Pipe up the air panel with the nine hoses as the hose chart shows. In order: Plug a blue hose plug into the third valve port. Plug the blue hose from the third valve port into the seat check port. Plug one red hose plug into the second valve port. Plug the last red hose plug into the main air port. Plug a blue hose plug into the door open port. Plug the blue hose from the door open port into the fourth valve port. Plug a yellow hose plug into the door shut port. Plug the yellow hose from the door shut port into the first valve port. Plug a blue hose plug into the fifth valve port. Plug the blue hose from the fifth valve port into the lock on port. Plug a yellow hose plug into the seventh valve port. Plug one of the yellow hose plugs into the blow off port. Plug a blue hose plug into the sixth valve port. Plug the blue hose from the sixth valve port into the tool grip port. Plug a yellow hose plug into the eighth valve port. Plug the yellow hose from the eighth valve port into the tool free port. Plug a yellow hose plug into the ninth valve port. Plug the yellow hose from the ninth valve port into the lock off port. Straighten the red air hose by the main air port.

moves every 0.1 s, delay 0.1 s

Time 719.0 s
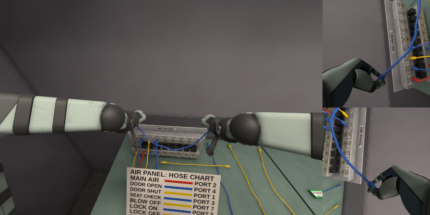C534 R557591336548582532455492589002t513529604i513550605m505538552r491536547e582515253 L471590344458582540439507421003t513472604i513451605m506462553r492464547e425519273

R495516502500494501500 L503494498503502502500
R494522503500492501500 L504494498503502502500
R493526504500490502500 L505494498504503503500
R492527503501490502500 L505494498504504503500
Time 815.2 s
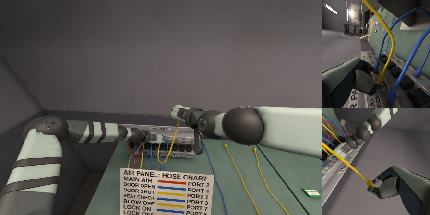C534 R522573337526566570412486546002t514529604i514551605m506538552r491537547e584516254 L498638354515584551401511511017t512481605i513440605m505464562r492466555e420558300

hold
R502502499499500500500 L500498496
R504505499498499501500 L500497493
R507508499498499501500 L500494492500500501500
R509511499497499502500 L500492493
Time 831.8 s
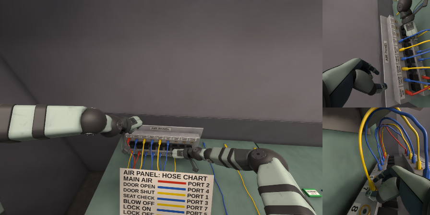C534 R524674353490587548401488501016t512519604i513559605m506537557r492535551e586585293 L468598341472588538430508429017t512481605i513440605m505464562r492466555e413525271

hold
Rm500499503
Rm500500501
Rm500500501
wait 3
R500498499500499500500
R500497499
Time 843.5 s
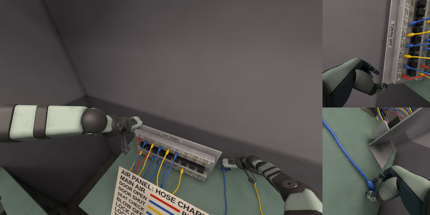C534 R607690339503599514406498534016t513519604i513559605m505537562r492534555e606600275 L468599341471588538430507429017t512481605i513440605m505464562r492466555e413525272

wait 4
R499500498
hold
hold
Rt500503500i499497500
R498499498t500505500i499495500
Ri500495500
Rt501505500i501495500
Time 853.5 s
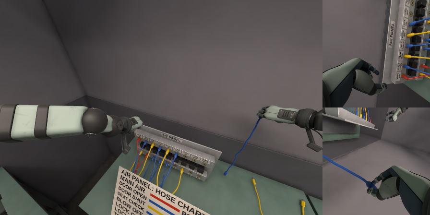C534 R613575343523557579407490535004t513526605i514549606m505537556r492535550e627559230 L468599342471588538430507429017t512481605i513440605m505464562r492466555e413525272

hold
hold
hold
hold
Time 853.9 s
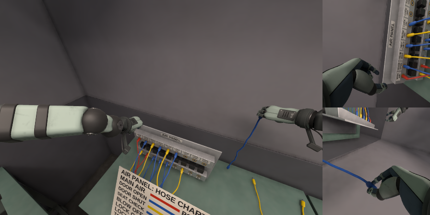C534 R613575343523557579407490535004t513526605i514549606m505537556r492535550e627559230 L468599342471588538430507429017t512481605i513440605m505464562r492466555e413525272

hold
hold
hold
hold
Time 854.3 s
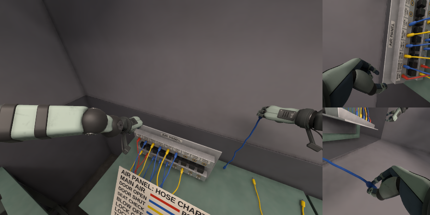C534 R613575343523557579407490535004t513526605i514549606m505537556r492535550e627559230 L468599342471588538430507429017t512481605i513440605m505464562r492466555e413525272

hold
hold
hold
hold
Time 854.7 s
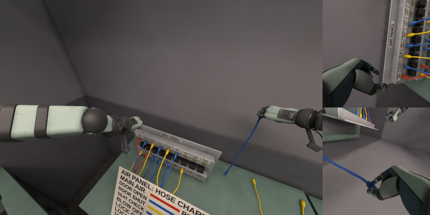C534 R613575343523557579407490535004t513526605i514549606m505537556r492535550e627559230 L468599342471588538430507429017t512481605i513440605m505464562r492466555e413525272

hold
hold
hold
hold
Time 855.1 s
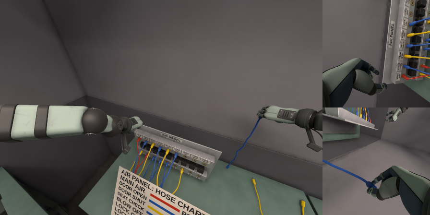C534 R613575343523557579407490535004t513526605i514549606m505537556r492535550e627559230 L468599342471588538430507429017t512481605i513440605m505464562r492466555e413525272

hold
hold
hold
hold
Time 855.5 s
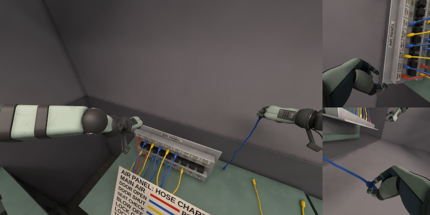C534 R613575343523557579407490535004t513526605i514549606m505537556r492535550e627559230 L468599342471588538430507429017t512481605i513440605m505464562r492466555e413525272

hold
hold
hold
hold
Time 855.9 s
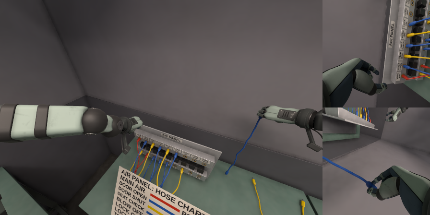C534 R613575343523557579407490535004t513526605i514549606m505537556r492535550e627559230 L468599342471588538430507429017t512481605i513440605m505464562r492466555e413525272

hold
hold
hold
hold
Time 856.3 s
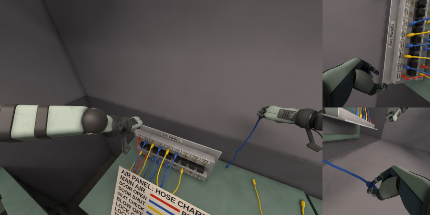C534 R613575343523557579407490535004t513526605i514549606m505537556r492535550e627559230 L468599342471588538430507429017t512481605i513440605m505464562r492466555e413525272

hold
hold
hold
hold
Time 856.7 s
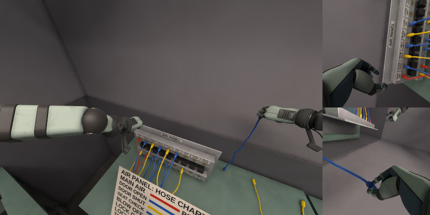C534 R613575343523557579407490535004t513526605i514549606m505537556r492535550e627559230 L468599342471588538430507429017t512481605i513440605m505464562r492466555e413525272

hold
hold
hold
B499502497
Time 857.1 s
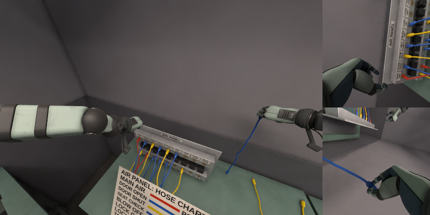C534 R613575343523557579407490535004t513526605i514549606m505537556r492535550e627559230 L468599342471588538430507429017t512481605i513440605m505464562r492466555e413525272

B495510485
B489522468
B484534451
R492495494501500499500 B480543440
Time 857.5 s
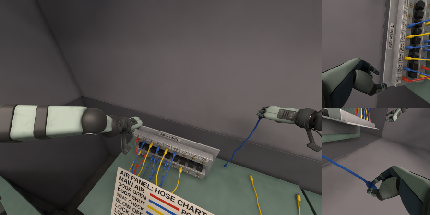C534 R613576343523558578407489535004t513526605i514549606m505537556r492535550e625559228 L468599341471588538430507429017t512481605i513440605m505464562r492466555e410525271

B478548433
B478548432
B480545436
B483538446
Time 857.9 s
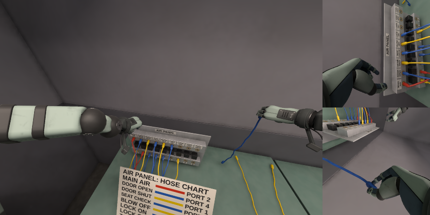C534 R613574343524556579407490535004t513526605i514549606m505537556r492535550e627559231 L468598342472588538430508429017t512481605i513440605m505464562r492466555e413526273

B488527461
B493515478
hold
hold
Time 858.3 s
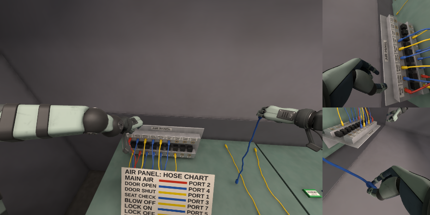C534 R614575343524557579407490535004t513526605i514549606m505537556r492535550e628559231 L469599342472588538430508429017t512481605i513440605m505464562r492466555e415526273

hold
hold
R497497497
hold
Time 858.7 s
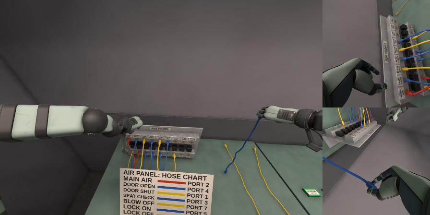C534 R613576343524557579407490535004t513526605i514549606m505537556r492535550e626559229 L468599342471588538430507429017t512481605i513440605m505464562r492466555e412525272

hold
hold
hold
hold
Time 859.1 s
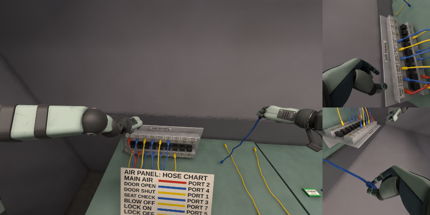C534 R614575343524557579407490535004t513526605i514549606m505537556r492535550e627559230 L469599342471588538430508429017t512481605i513440605m505464562r492466555e413526272

hold
hold
hold
hold
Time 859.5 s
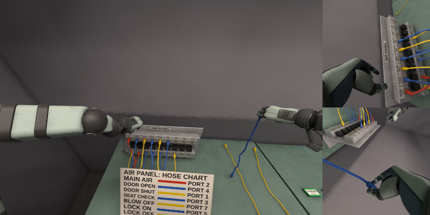C534 R613575343524557579407490535004t513526605i514549606m505537556r492535550e627559230 L468599342471588538430507429017t512481605i513440605m505464562r492466555e413525272

hold
hold
hold
hold
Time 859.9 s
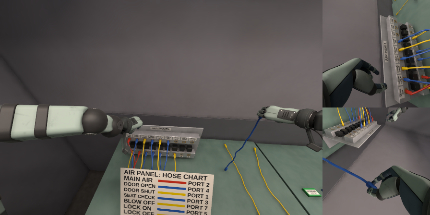C534 R613575343524557579407490535004t513526605i514549606m505537556r492535550e627559230 L468599342471588538430507429017t512481605i513440605m505464562r492466555e413525272

hold
hold
hold
hold
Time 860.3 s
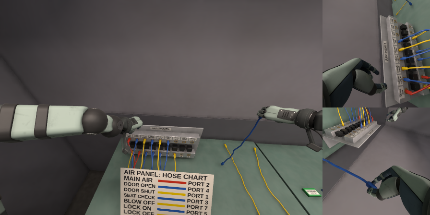C534 R613575343524557579407490535004t513526605i514549606m505537556r492535550e627559230 L468599342471588538430507429017t512481605i513440605m505464562r492466555e413525272

hold
hold
hold
hold
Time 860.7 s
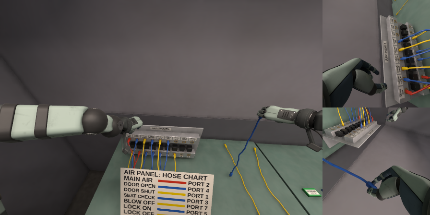C534 R613575343524557579407490535004t513526605i514549606m505537556r492535550e627559230 L468599342471588538430507429017t512481605i513440605m505464562r492466555e413525272

hold
hold
hold
hold
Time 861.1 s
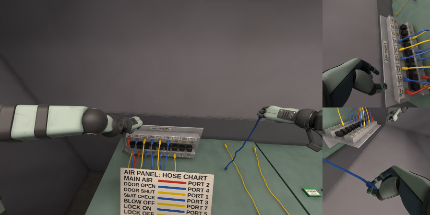C534 R613575343524557579407490535004t513526605i514549606m505537556r492535550e627559230 L468599342471588538430507429017t512481605i513440605m505464562r492466555e413525272

hold
hold
hold
hold
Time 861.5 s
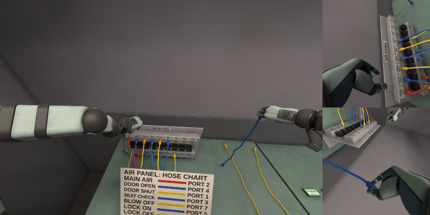C534 R613575343524557579407490535004t513526605i514549606m505537556r492535550e627559230 L468599342471588538430507429017t512481605i513440605m505464562r492466555e413525272

hold
hold
hold
hold
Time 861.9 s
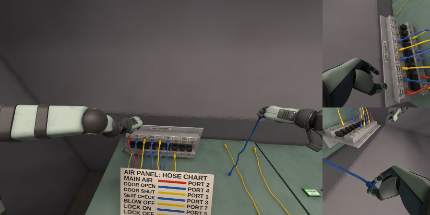C534 R613575343524557579407490535004t513526605i514549606m505537556r492535550e627559230 L468599342471588538430507429017t512481605i513440605m505464562r492466555e413525272

hold
hold
hold
hold
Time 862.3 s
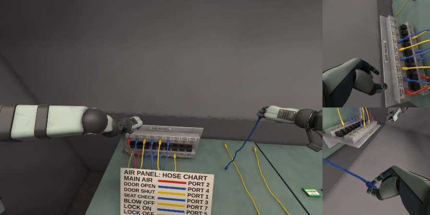C534 R613575343524557579407490535004t513526605i514549606m505537556r492535550e627559230 L468599342471588538430507429017t512481605i513440605m505464562r492466555e413525272

hold
hold
hold
hold
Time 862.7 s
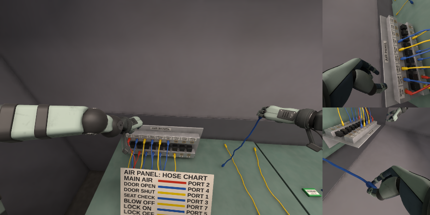C534 R613575343524557579407490535004t513526605i514549606m505537556r492535550e627559230 L468599342471588538430507429017t512481605i513440605m505464562r492466555e413525272

hold
hold
hold
hold
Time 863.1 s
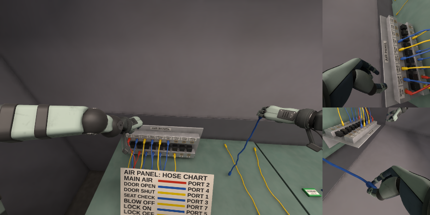C534 R613575343524557579407490535004t513526605i514549606m505537556r492535550e627559230 L468599342471588538430507429017t512481605i513440605m505464562r492466555e413525272

hold
hold
hold
hold
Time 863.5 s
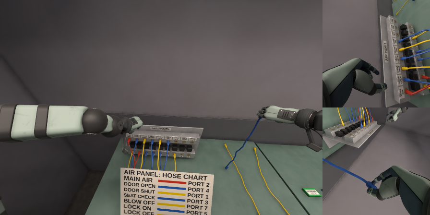C534 R613575343524557579407490535004t513526605i514549606m505537556r492535550e627559230 L468599342471588538430507429017t512481605i513440605m505464562r492466555e413525272

hold
hold
hold
hold
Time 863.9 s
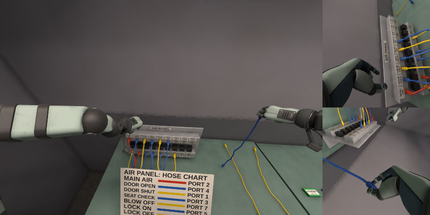C534 R613575343524557579407490535004t513526605i514549606m505537556r492535550e627559230 L468599342471588538430507429017t512481605i513440605m505464562r492466555e413525272

hold
hold
hold
hold
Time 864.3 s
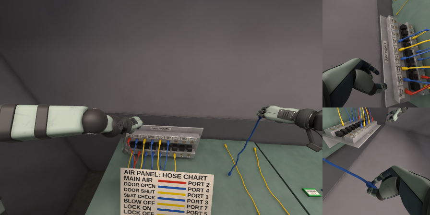C534 R613575343524557579407490535004t513526605i514549606m505537556r492535550e627559230 L468599342471588538430507429017t512481605i513440605m505464562r492466555e413525272

R495498499
R491497499500499500500
R486497499e500501504
R483498499499498500500
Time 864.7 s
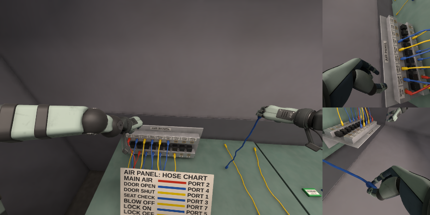C534 R611575343523557579407490535004t513526605i514549606m505537556r492535550e627559230 L468599342471588538430507429017t512481605i513440605m505464562r492466555e413526272

R480500499499498501500e500503506
R476500499499498501500
R475502499499498501500e500502507
R474501499499497501500
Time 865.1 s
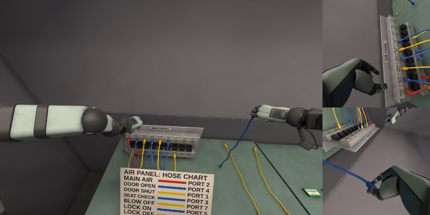C534 R604575343521559578406489533004t513526605i514549606m505537556r492535550e627559232 L468598342471588538430507429017t512481605i513440605m505464562r492466555e413525272

R475503499e500501507
R476502499500498501500
R476503499499497501500
R476503500499497501500
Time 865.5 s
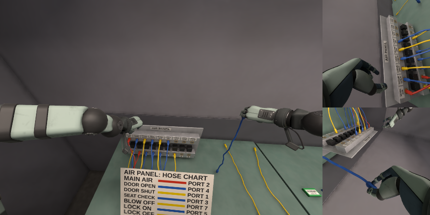C534 R594576343517560578405488530004t513526605i514549606m505537556r492535550e627560234 L468599342471588538430507429017t512481605i513440605m505464562r492466555e413525272

R477504500499498501500
R477504500499498501500
R477504500498497501500
R477506500498497501500
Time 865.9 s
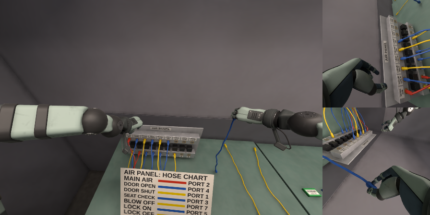C534 R584578344514561578404488527004t513526605i514549606m505537556r492535550e626557236 L468599342471588538430507429017t512481605i513440605m505464562r492466555e413525272

R478507500498497501500
R479508499497497501500
R479510499497497501500
R478511500498497501500
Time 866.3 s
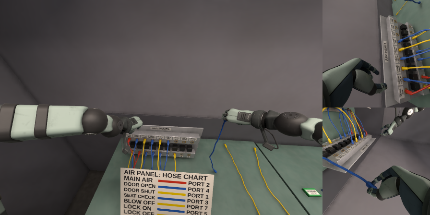C534 R574582344509565576403487523004t513526605i514549606m505537556r492535550e624554241 L468599342471588538430507429017t512481605i513440605m505464562r492466555e413525272

R478513500497497501500
R479513499497497501500
R480514499497498501500
R480514500498497501500
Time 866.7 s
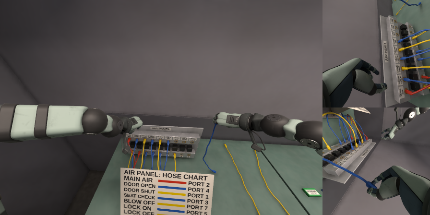C534 R565588344505568573403487519004t513526605i514549606m505537556r492535550e622552246 L468599342471588538430507429017t512481605i513440605m505464562r492466555e413525272

R481515500498497501500
R482516500497497501500
R482516499497497501500
R482515499497497500500
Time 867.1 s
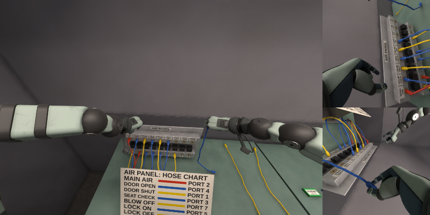C534 R558594345502571571402486516004t513526605i514549606m505537556r492535550e620551250 L468599342471588538430507429017t512481605i513440605m505464562r492466555e413525272

R483515499497498500500
R484514499496498501500
R485515499495497501500
R485516500495497501500
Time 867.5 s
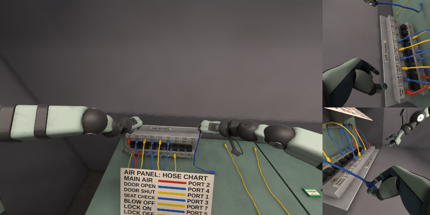C534 R551601344499574567402486514004t513526605i514549606m505537556r492535550e617550256 L468599341471588538430507429017t512481605i513440605m505464562r492466555e413525272

R485517500496498501500
R485518500496498500500
R486519499495498500500
R486519499495497500500
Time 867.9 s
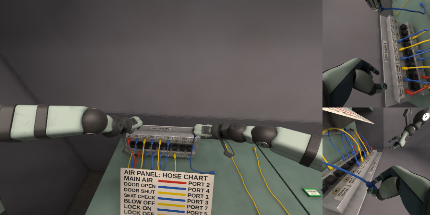C534 R545609345496579562402486511004t513526605i514549606m505537556r492535550e614551262 L468599341471588538430507429017t512481605i513440605m505464562r492466555e413525272

R487519499495497501500
R488520500496498501500
R489520500496498501500
R489520499495498500500
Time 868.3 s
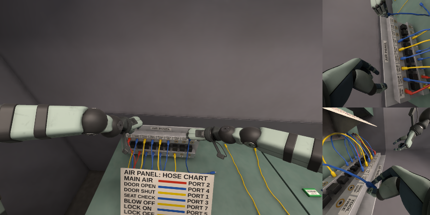C534 R540617345493583556401486508004t513526605i514549606m505537556r492535550e610552268 L469599341471588538430508429017t512481605i513440605m505464562r492466555e413525272

R489521499495498500500
R490521499496497501500e493513515
R492521499496498501500
R493520500496499500500
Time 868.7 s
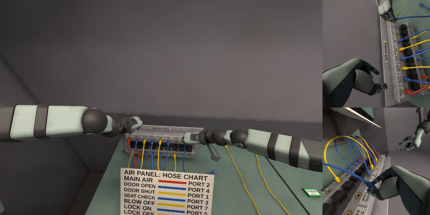C534 R535627345491586550401486506004t513526605i514549606m505537556r492535550e607556274 L469599341471588538430508429017t512481605i513440605m505464562r492466555e413525272

R492520500497500500500
R492521499497500500500
R493522499497500500500
R494522500497499500500
